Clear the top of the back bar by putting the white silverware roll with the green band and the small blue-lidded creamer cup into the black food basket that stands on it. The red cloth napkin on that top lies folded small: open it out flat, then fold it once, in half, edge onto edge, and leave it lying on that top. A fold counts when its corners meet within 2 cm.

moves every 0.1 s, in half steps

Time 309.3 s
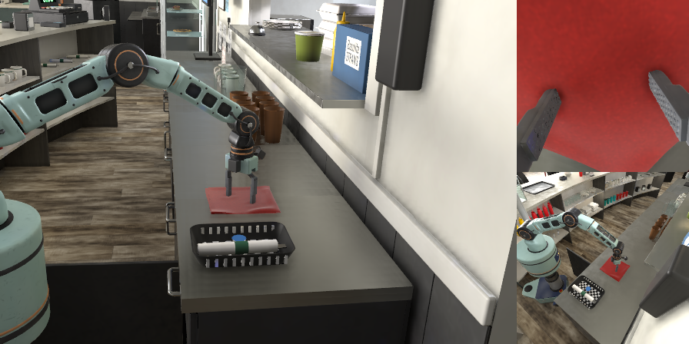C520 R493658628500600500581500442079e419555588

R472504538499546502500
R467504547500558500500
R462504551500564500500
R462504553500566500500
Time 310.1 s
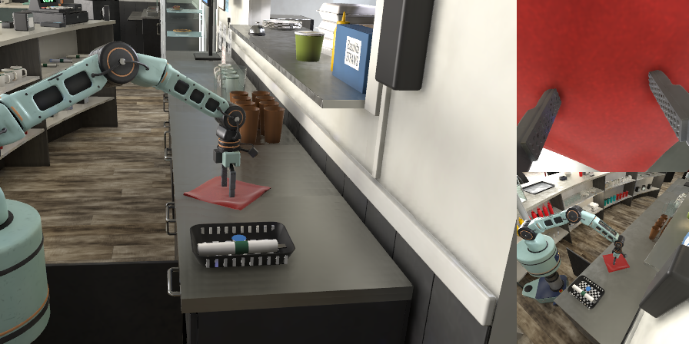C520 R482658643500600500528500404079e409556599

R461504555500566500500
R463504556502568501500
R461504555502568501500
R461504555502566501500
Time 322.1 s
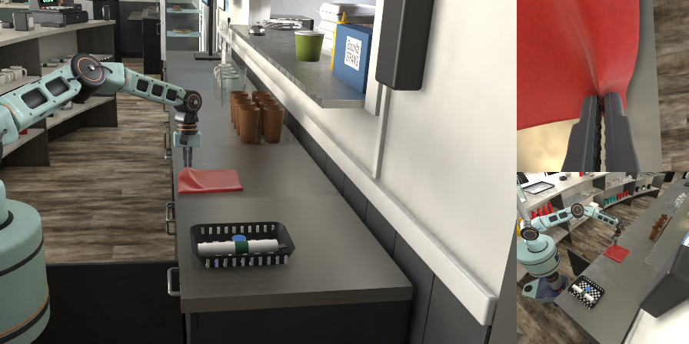C520 R447659679503599488402500482004e381570622

R495530511500500500523
R497518507
R498502504
R499488502
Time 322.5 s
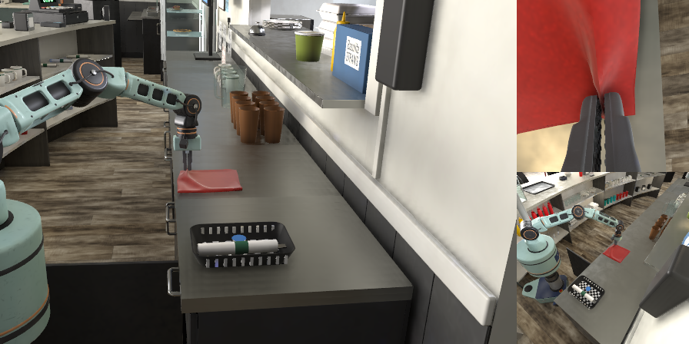C520 R447662680502599488402500482007e382574623

R498482499
R498484499
hold
hold
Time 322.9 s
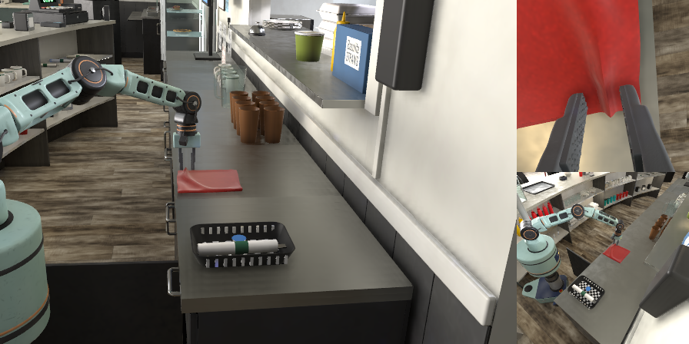C520 R447659680502599488402500482027e382572623

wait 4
R496502498500500500489
R494506498500500500482
R494510499
R496510500500500500473
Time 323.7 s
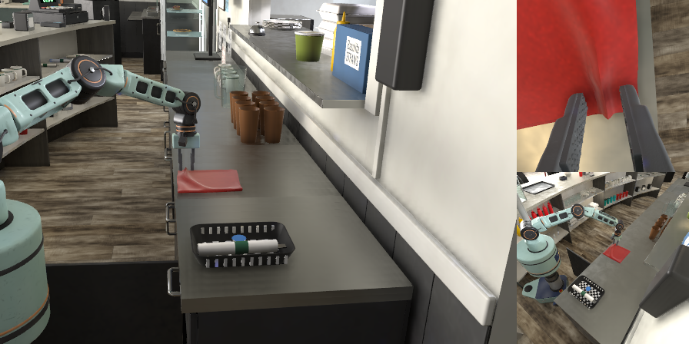C520 R446660680503599488402500482026e381572623

R498510499
R498510499
hold
hold
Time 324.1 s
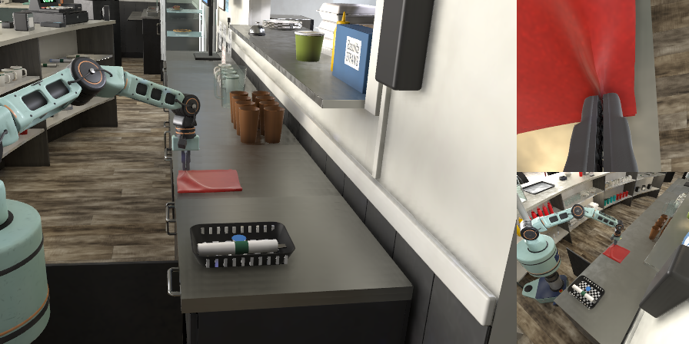C520 R446662680502599488402500482002e381573623

R501502498
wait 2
R503484488508500501500
R504464476516500503500
R508438457524500504500
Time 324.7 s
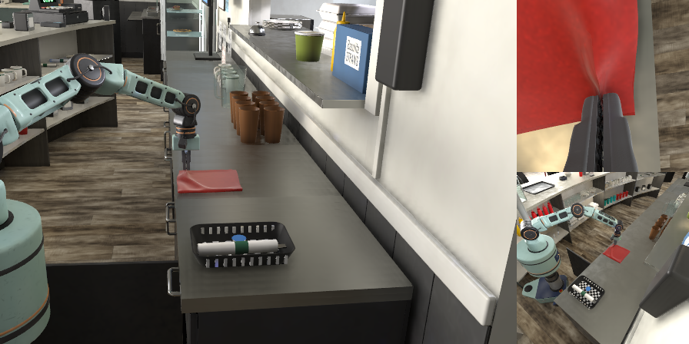C520 R446660678502600492402500482002e380568622

R509420445530500506500
R510414437532500507500
R511412430533500505500
R511416424531500505500
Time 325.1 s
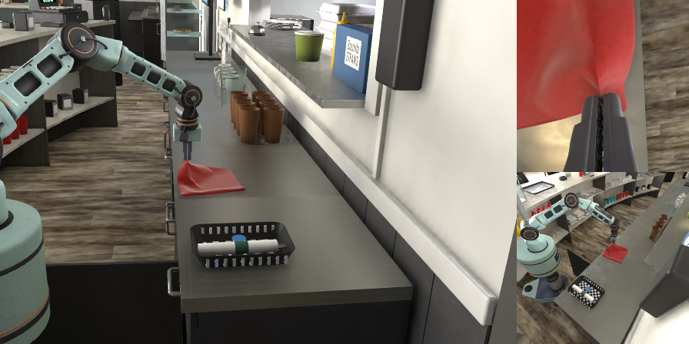C520 R448647669498600509402500482002e380546613

R513420420531500505500
R515428415530500506500
R516434409532500507500e519412410
R515442404532500507500e523422407
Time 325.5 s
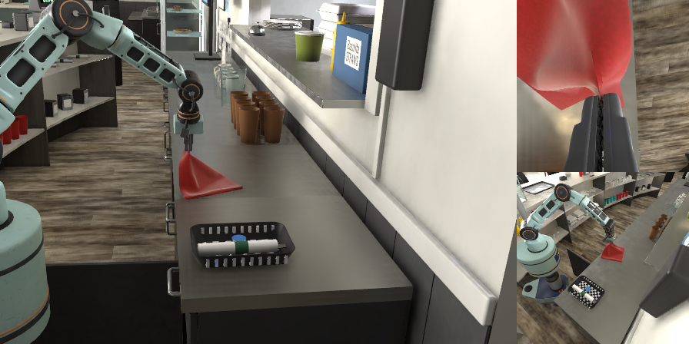C520 R451635655495596527402500482002e382529599

R517450401533500505500
R518462399533500505500
R519472395533500505500
R518482394533500505500
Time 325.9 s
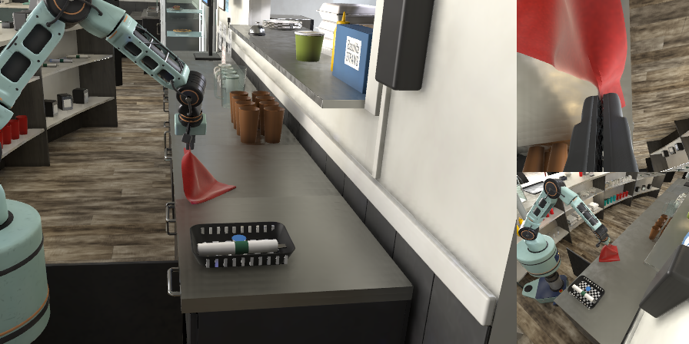C520 R454628639492589544402500482002e387518583

R518492394533500505500
R518506394533500505500
R518518394534500506500
R518530399534500506500
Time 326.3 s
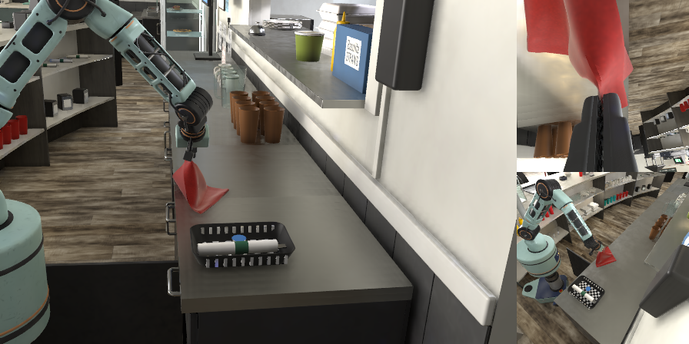C520 R457628621489579560402500482002e396516570

R519538401536500507500
R516550409534500506500
R515560415536500507500
R514570423536500507500
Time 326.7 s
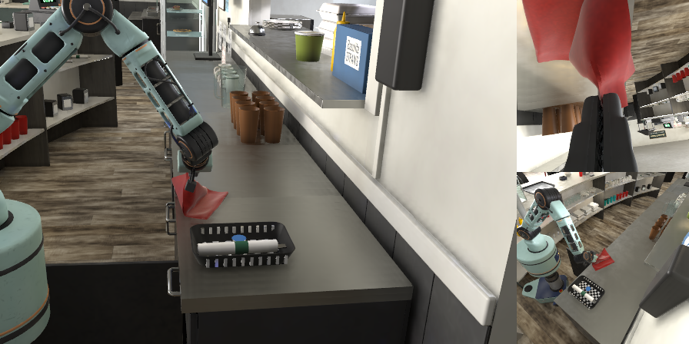C520 R460635606486565575402500482002e409522561

R513574429534500506500
R511566444531500505500
R508552457524500504522e565570467
R502532475
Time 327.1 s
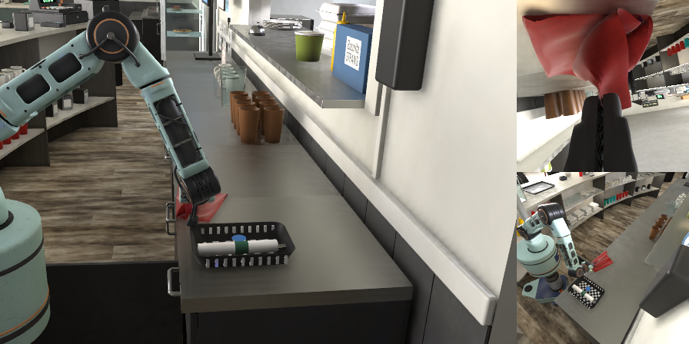C520 R462647596484550585402499482002e424535553

hold
hold
hold
hold
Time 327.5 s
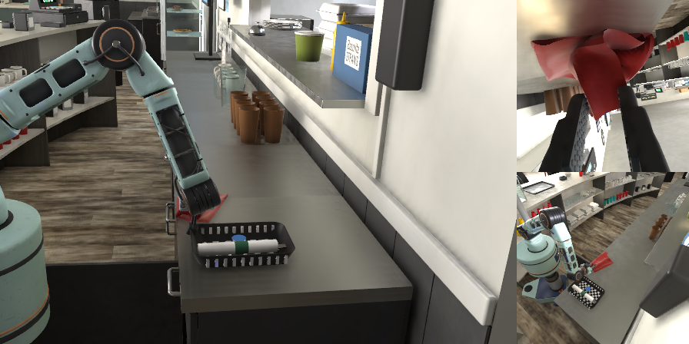C520 R462649594484547587402499482024e426538553

hold
hold
hold
R502482486
R505464474498500499505
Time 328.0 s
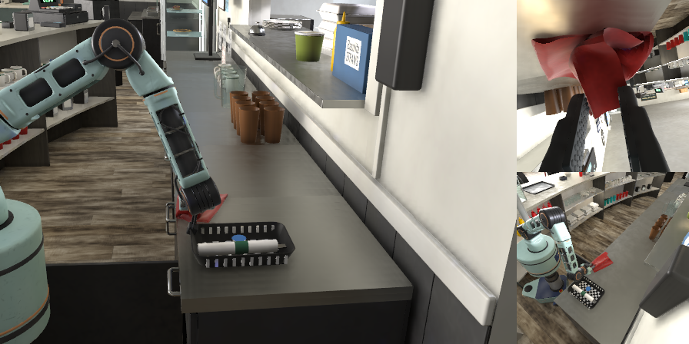C520 R462648593484547587402499482024e426538552

R507440473486500496500
R506424487467500495515
R505418518447498492500
R502422545429498489524
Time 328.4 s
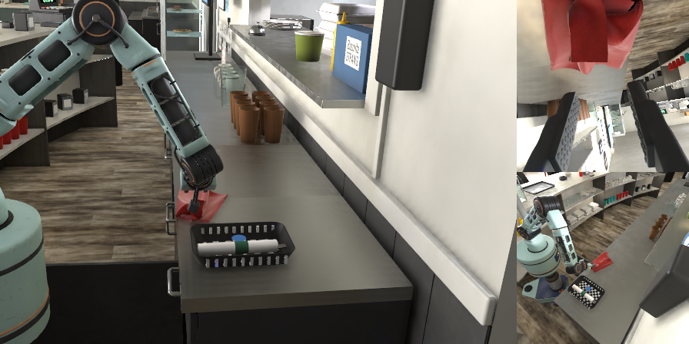C520 R463636592485564576402499481043e416526555

R506440566419500485500
R508458582418500484509
R509478589420500483500
R511490590426500485504
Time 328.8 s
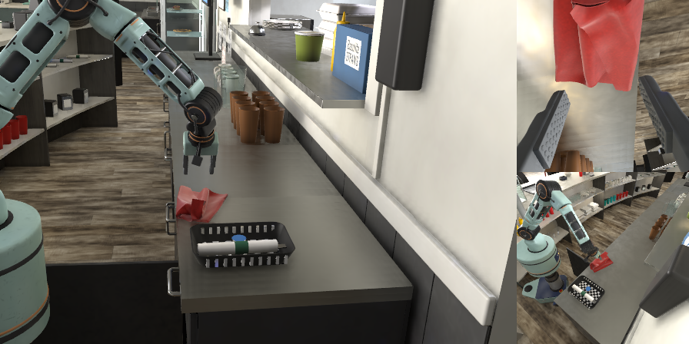C520 R464630605491592539402499481063e397516571

R510498576440500487500
R508498558455500489500
R505500533
R502500516486500496500
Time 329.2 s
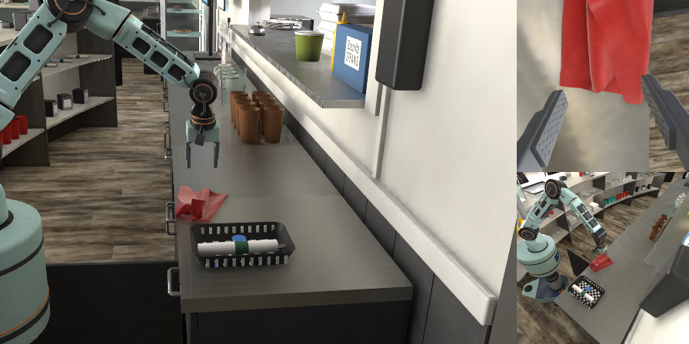C520 R465629613496599517402500481064e389521586

hold
hold
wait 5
R499500497
hold
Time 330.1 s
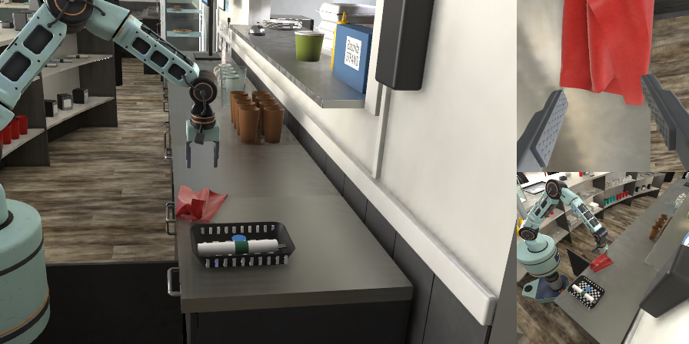C520 R465630614497599515402500481064e388521587

hold
hold
R502502501498490499503
R508506501497476497505
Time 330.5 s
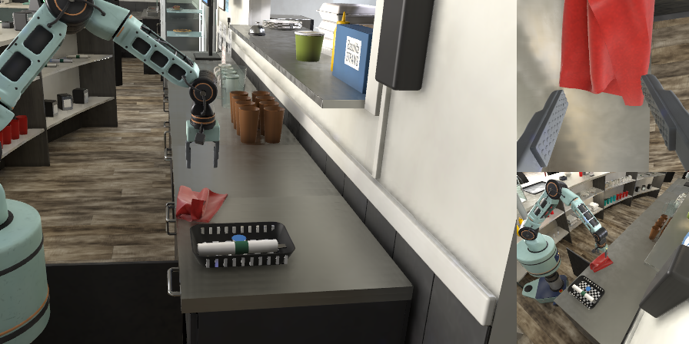C520 R465630614497599514402500479064e388521587

R514510502495458496500
R518514504494442493505
R523516503492430492500e525524509
R524518504491422492503
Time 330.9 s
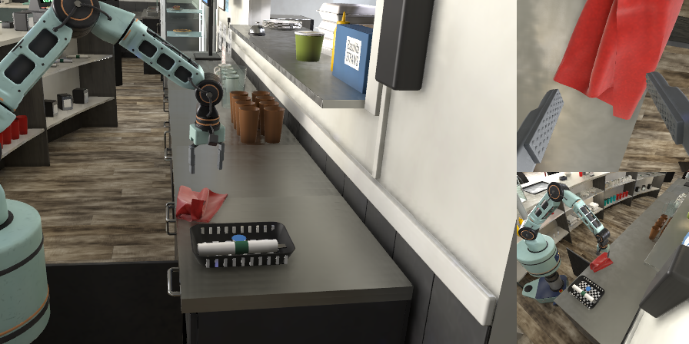C520 R469632615497599510415502448076e391524588

R524520504490418493500
R524522504491416492504
R526524500491418492500
R523534501491420492500
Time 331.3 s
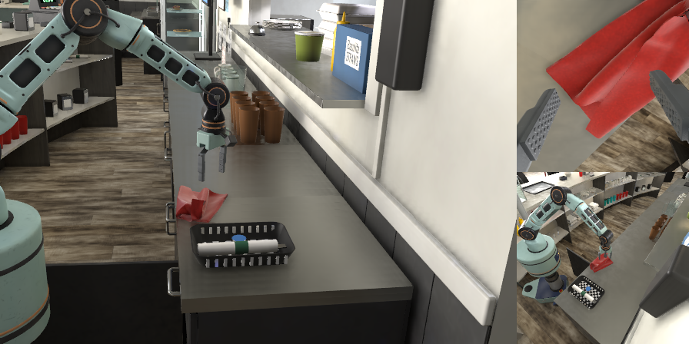C520 R473636615498600503448501414080e396528589

R522558505493426495500
R518584504497438497500
R512596503499460497500
R506590501501480498500
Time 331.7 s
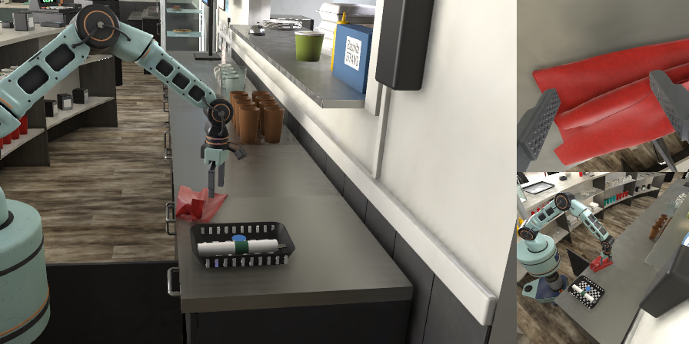C520 R476649616500600500479500402080e402534590

R502570501
R501550498500498500500
R500530500
hold
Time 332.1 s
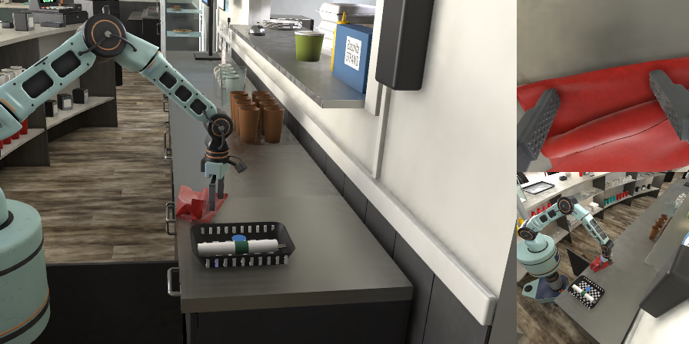C520 R476658616500600500481500402080e405540591

hold
hold
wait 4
R496504498500498500500
R477504497500488500500
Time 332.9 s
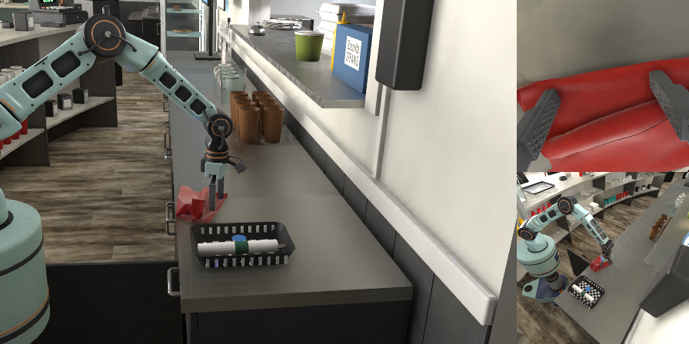C520 R476658616500600500481500402080e405540591

R453504493500474500500
R427504488502460501500
R415504485502454501500
R417504486502454501500
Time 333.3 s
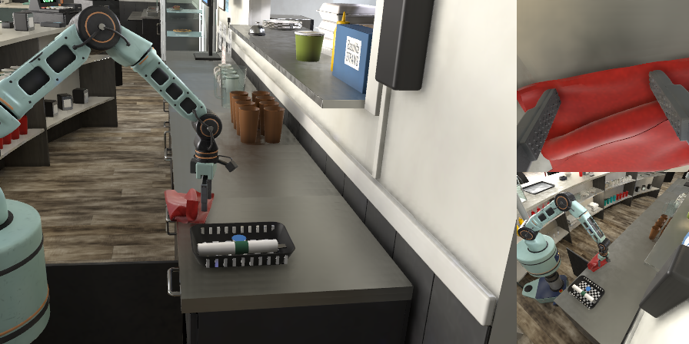C520 R467658614500600500500500400079e401534589

R428504486500460500500
R451504492499474502500
R472504494499486502500
hold
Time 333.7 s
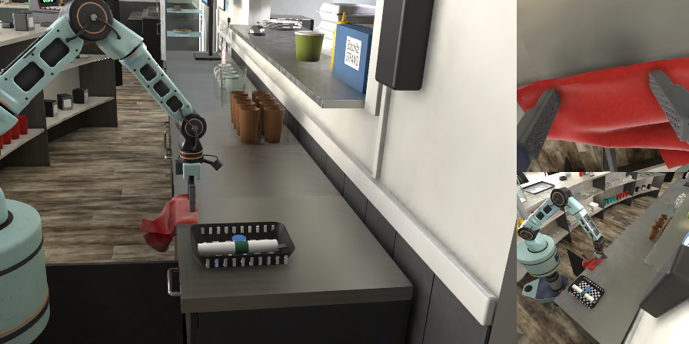C520 R458658612501600500517500402080e398529587

hold
hold
R498504499
hold
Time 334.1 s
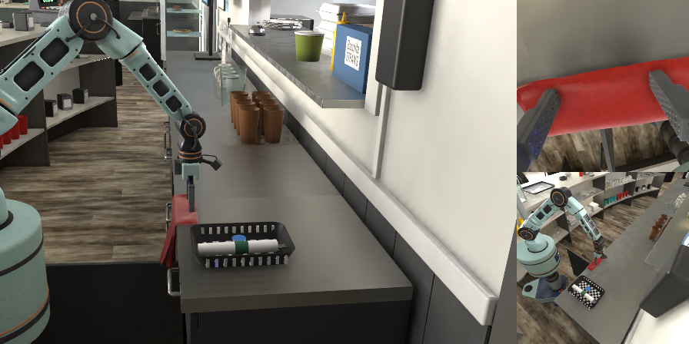C520 R458658612500600500518500402080e398528587

hold
hold
hold
hold
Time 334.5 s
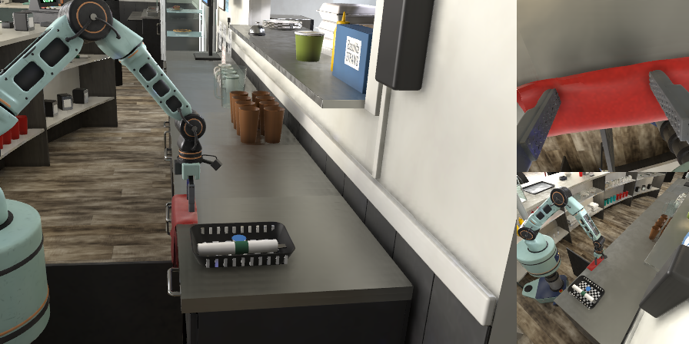C520 R458658612500600500518500402080e398528587

hold
hold
hold
hold
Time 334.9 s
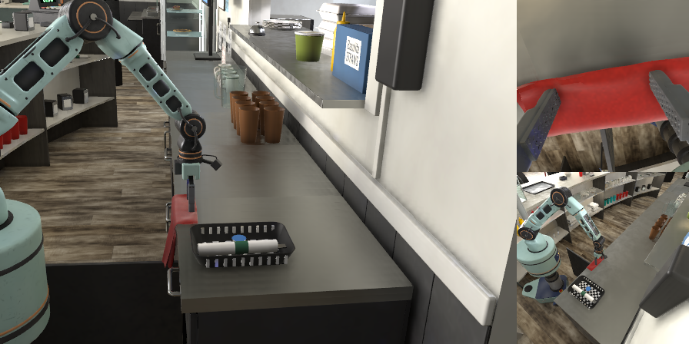C520 R458658612500600500518500402080e398528587

hold
hold
hold
hold
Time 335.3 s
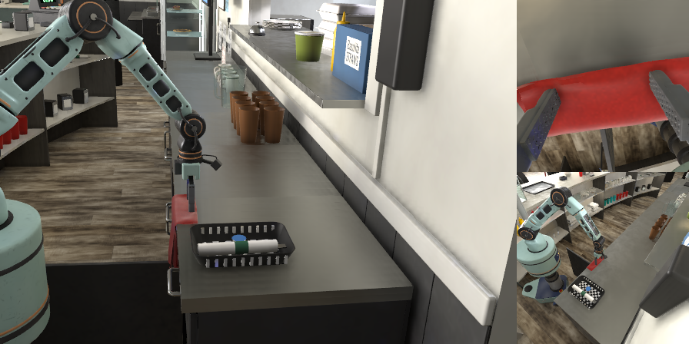C520 R458658612500600500518500402080e398528587

hold
hold
hold
hold
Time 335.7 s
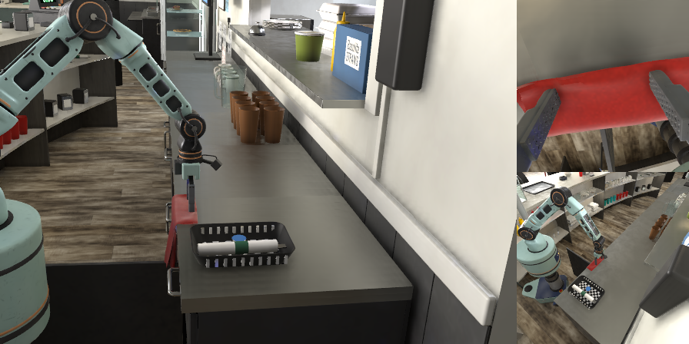C520 R458658612500600500518500402080e398528587

hold
hold
hold
hold
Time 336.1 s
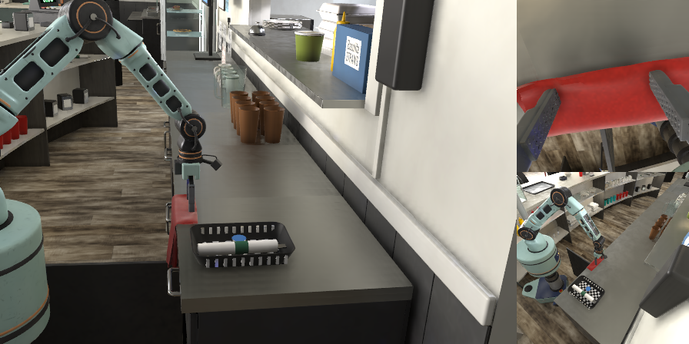C520 R458658612500600500518500402080e398528587

hold
hold
hold
hold
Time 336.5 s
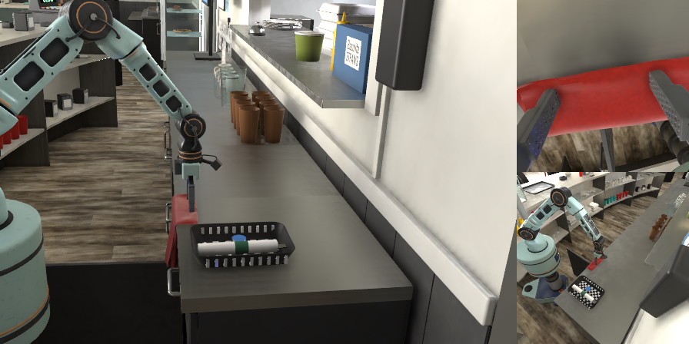C520 R458658612500600500518500402080e398528587

hold
hold
hold
hold
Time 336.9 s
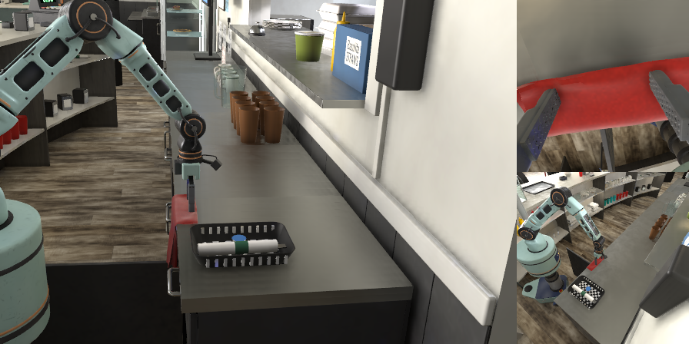C520 R458658612500600500518500402080e398528587

hold
hold
hold
hold
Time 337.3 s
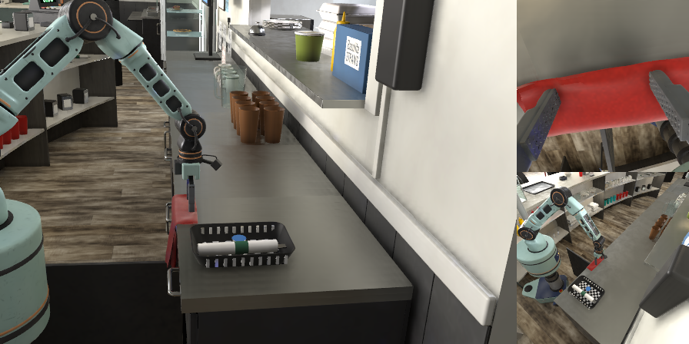C520 R458658612500600500518500402080e398528587

R502504501
R517504505
R538504512
R558504521
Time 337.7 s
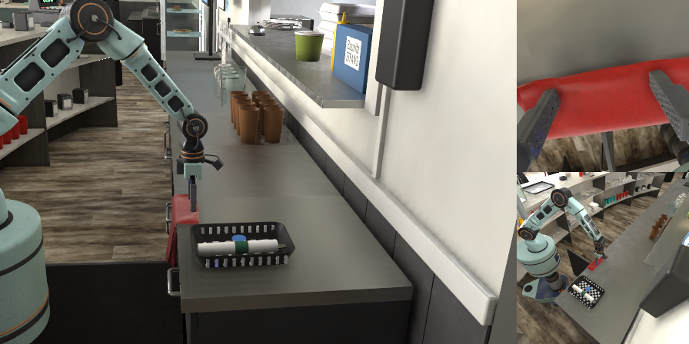C520 R460658613500600500518500402080e399530587

R570504524
R576504526
R578504527
R578504525
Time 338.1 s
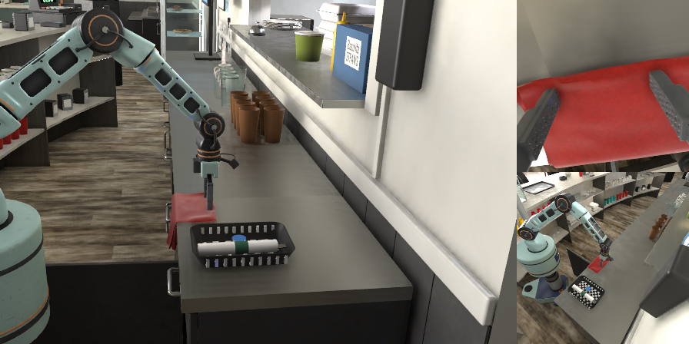C520 R472658618500600500518500402079e405537589

R578504527
R578504527
R578504527
R578504527
